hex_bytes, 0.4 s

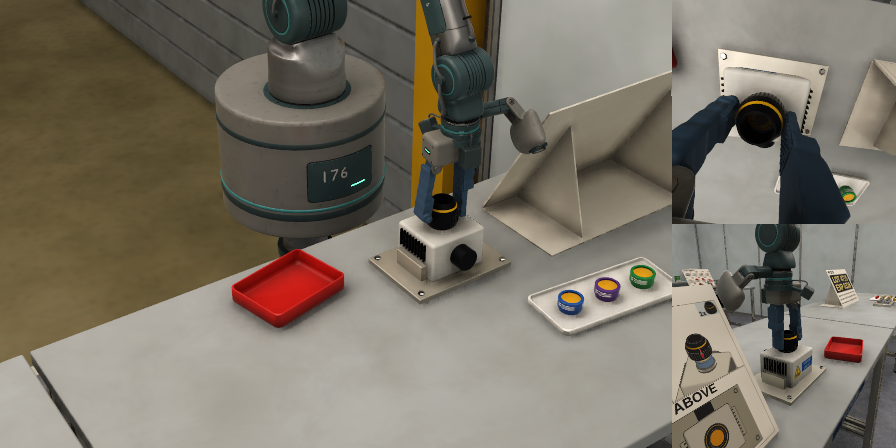R 191 972 1559, 1 100 0, 91 0 42, 55. Base. Camera 1082, -1 54 84, 100 1 0

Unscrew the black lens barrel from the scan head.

7F38128087F97FF84C3C4800800800
